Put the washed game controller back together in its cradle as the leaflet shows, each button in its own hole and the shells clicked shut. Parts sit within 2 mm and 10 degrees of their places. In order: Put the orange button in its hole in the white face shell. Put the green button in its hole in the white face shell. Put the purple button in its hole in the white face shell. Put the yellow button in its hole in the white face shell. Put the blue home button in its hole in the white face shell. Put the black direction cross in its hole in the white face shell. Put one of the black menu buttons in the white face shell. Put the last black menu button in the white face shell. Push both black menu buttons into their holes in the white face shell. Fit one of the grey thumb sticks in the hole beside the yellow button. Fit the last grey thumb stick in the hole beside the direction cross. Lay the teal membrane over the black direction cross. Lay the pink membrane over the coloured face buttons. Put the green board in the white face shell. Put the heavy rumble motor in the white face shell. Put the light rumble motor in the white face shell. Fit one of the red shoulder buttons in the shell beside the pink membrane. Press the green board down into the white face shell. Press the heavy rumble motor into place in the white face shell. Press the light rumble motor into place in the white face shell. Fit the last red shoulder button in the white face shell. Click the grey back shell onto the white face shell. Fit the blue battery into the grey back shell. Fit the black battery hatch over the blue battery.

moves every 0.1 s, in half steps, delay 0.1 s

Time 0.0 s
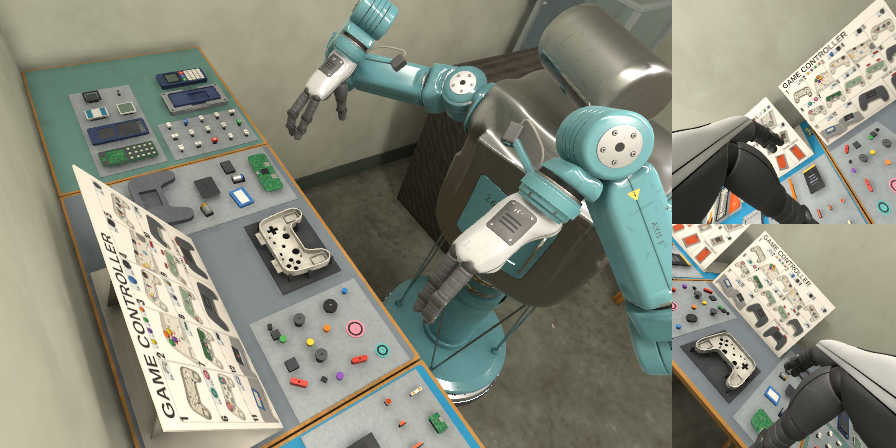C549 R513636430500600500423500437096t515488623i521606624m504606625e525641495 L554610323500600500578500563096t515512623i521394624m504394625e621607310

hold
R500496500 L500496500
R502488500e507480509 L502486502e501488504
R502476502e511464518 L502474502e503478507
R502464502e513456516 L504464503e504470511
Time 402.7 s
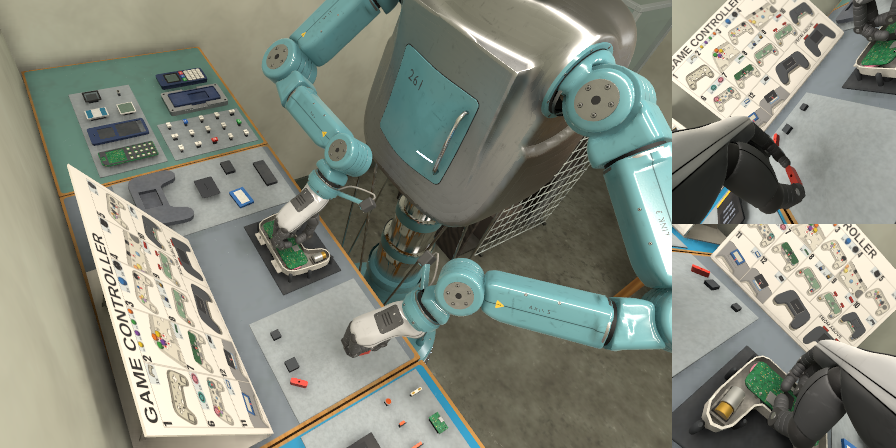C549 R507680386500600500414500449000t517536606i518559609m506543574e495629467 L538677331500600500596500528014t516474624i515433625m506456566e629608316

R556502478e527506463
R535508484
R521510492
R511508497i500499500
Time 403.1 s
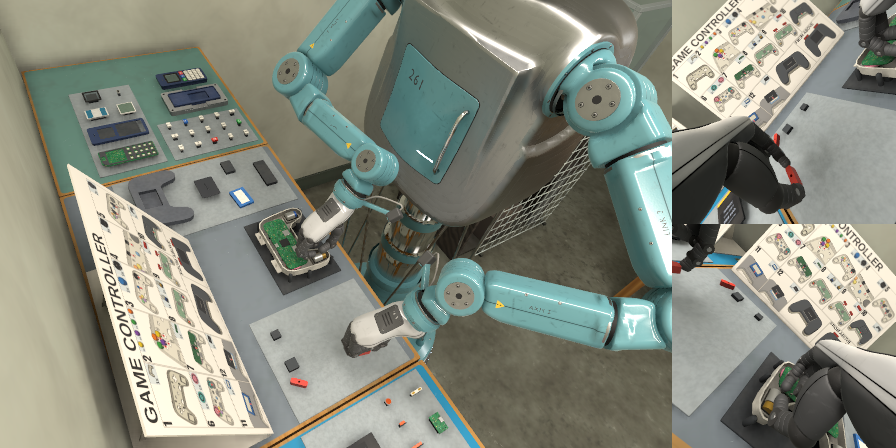C549 R518680382500600500414500449000t517536607i518558608m506543574e501631458 L538677331500600500596500528014t516474624i515433625m506456566e629608316

R503508499
R498508499
R498506499
R500508500
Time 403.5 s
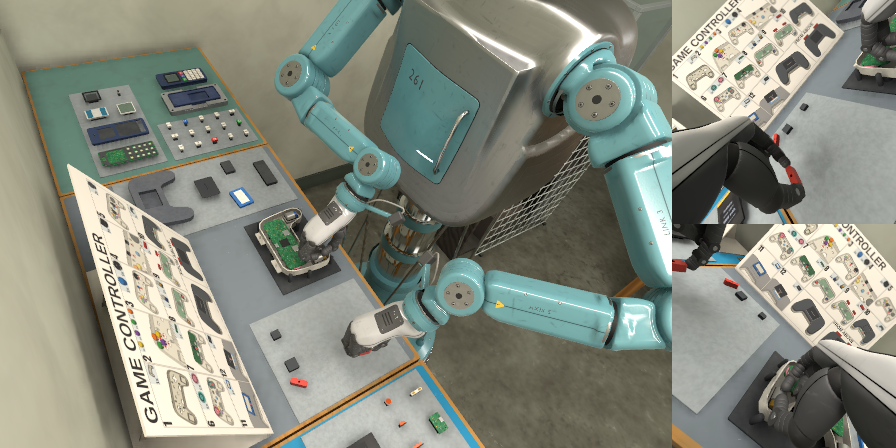C549 R518682382500600500414500449000t517536606i518557608m506543574e502632458 L539677331500600500596500528014t516474624i515433625m506456566e629608316

R500510500
hold
hold
R495498509
R486488522t501500501i500501501
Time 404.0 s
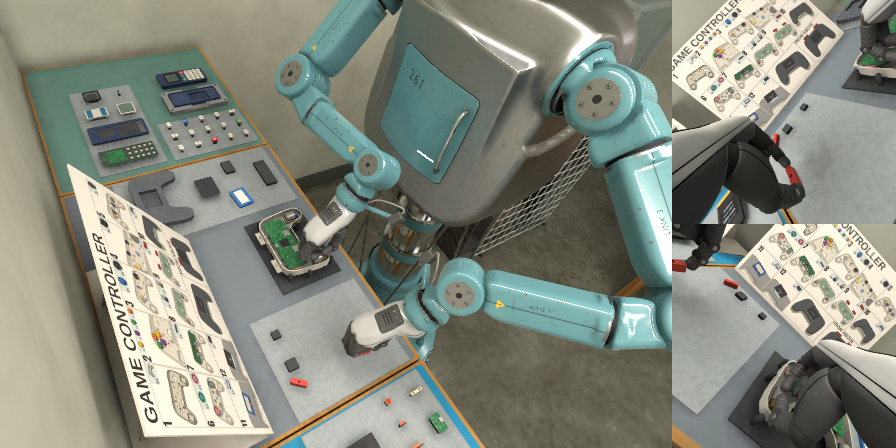C549 R518682382499600500414499449000t517536606i518557607m506543574e502632458 L539677331500600500596500528014t516474624i515433625m506456566e629608316

R469486547
R456488569e457488570
R452494579e456484581
R455498578e462482582
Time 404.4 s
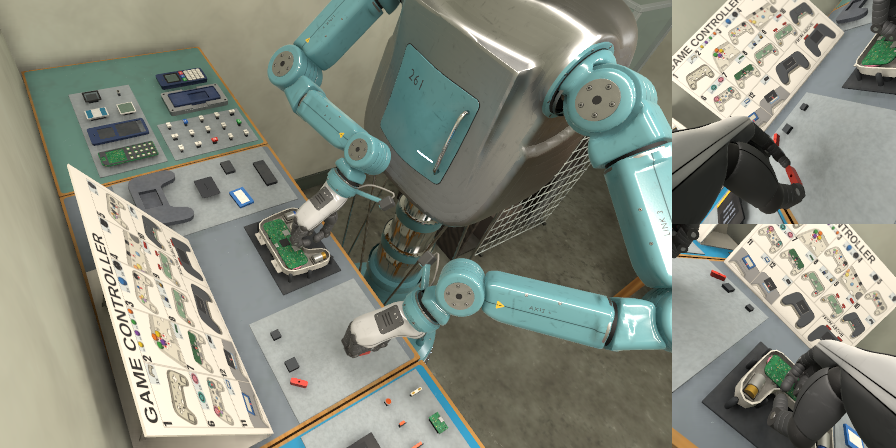C549 R513680391500600500414500449000t518536607i519558608m506543574e496631467 L539677331500600500596500528014t516474624i515433625m506456566e629608316

R462502566
R469504551
R480506532
R489510519
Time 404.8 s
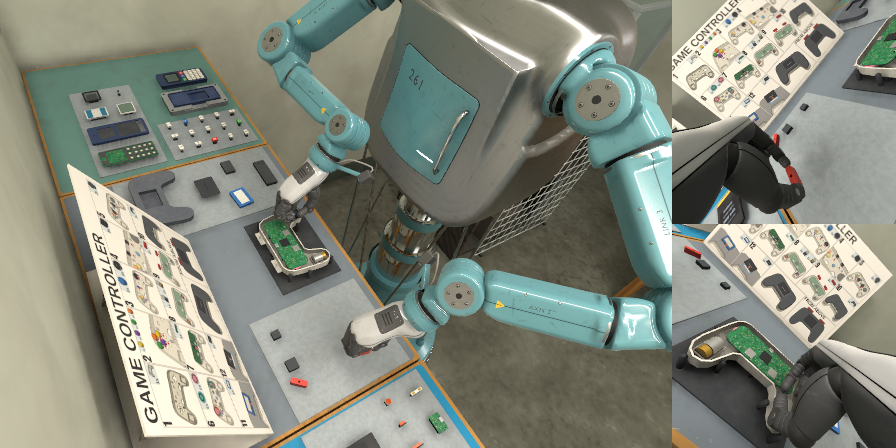C549 R504680405500600500414500449000t518536607i519558608m506543574e490628483 L539677331500600500596500528014t516474624i515433625m506456566e629608316

R495510509
R498508503
R500508500
R500508500
